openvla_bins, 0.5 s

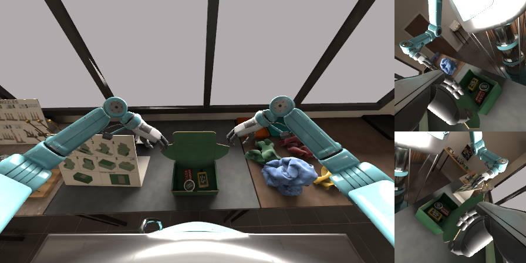R 186 52 588, 0 64 77, -100 1 -1, 37, tips 15 21 124, 21 73 125, 4 73 125. L -177 71 571, 1 64 77, -98 -15 14, 37, tips 15 -21 124, 21 -73 126, 5 -73 126. Base. Head 0 49. Camera 1599, 0 -66 -75

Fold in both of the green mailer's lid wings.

120 127 138 144 86 76 100 128 128 128 128 128 128 128 128 128 130 124 141 145 165 169 98 128 128 128 128 128 128 128 128 128 128 128 128 128 128
